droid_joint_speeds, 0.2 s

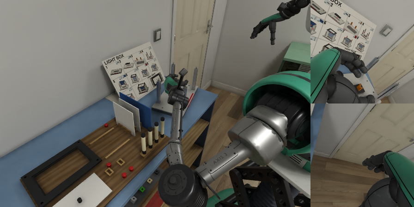R joints -1 116 23 116 100 -64 38, 445 -305 1252, 0 0 -100, 100 0 0, 96, tips 15 -12 123, 21 106 124, 4 106 125, -13 107 122, -28 104 102. L joints -5 63 -6 128 38 -19 104, 485 172 1124, 38 -89 -25, -92 -39 -2, 41, tips 15 -18 124, 24 -74 125, 6 -75 125, -10 -40 66, -21 -39 59. Torso joints 348. Base. Camera -124 637 1554, 70 -38 -60, -48 -88 -1

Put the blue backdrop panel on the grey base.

[0.00, 0.00, 0.00, 0.00, 0.00, 0.00, 0.00, 0.00, 0.000, 0.000, 0.000, 0.000, 0.000, 0.000, 0.000, 0.000, 0.000, 0.000, 0.000, 0.000, 0.000, 0.000, 0.000, 0.89, 0.63, -0.58, -0.22, 0.53, -0.26, -0.31, 0.64, 0.004, -0.033, -0.005, 0.000, 0.008, 0.000, 0.000, 0.008, -0.005, 0.000, 0.000, -0.006, -0.001, 0.000, -0.005, 0.000, 0.000, 0.000, 0.00]
